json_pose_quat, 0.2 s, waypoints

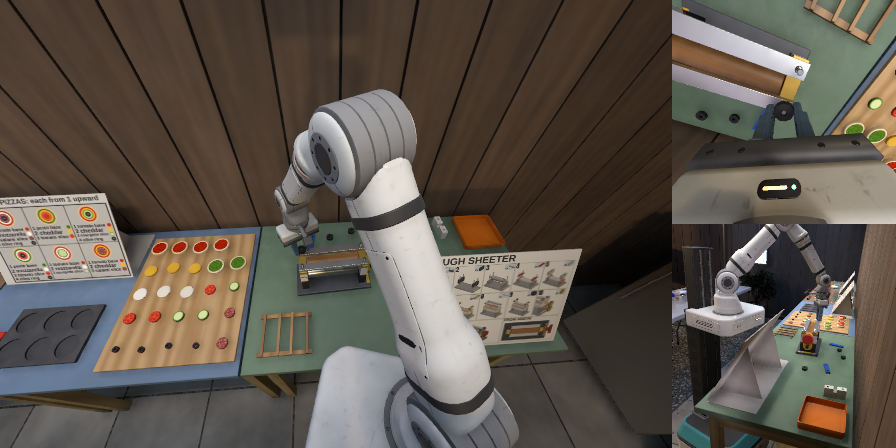R 429 365 150, 0 0 -100, -68 73 0, 26. Base. Camera 0 166 810, 64 13 -76, 20 -98 0
{"arm": {"position": [0.429, 0.365, 0.150], "rotation": [0.000, -0.367, 0.930, 0.000], "gripper": 0.026}, "base": [0.000, 0.000, 0.000]}

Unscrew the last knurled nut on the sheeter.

{"arm": {"position": [0.430, 0.364, 0.149], "rotation": [0.000, -0.612, 0.791, 0.000], "gripper": 0.000}}
